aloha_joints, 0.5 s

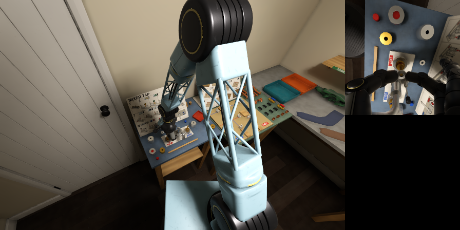R joints -23 33 6 128 -10 14 1, 517 246 95, 6 5 -100, 81 58 8, 14, tips 0 -21 158, 30 95 176, 0 16 160, -30 94 176. Torso joints 580. Base. Camera 17 204 906, 64 1 -77, 1 -100 0
[-0.397, 0.582, 0.105, 2.238, -0.174, 0.250, 0.025, 0.09, 0.000, -0.021, 0.158, 0.030, 0.095, 0.176, 0.000, 0.016, 0.160, -0.030, 0.094, 0.176, 0.580, 0.000, 0.000, 0.000]

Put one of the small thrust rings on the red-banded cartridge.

[-0.398, 0.591, 0.102, 2.237, -0.175, 0.242, 0.026, 0.00, 0.000, -0.009, 0.151, 0.030, 0.095, 0.176, 0.000, -0.001, 0.150, -0.030, 0.094, 0.176, 0.580, 0.000, 0.000, 0.000]
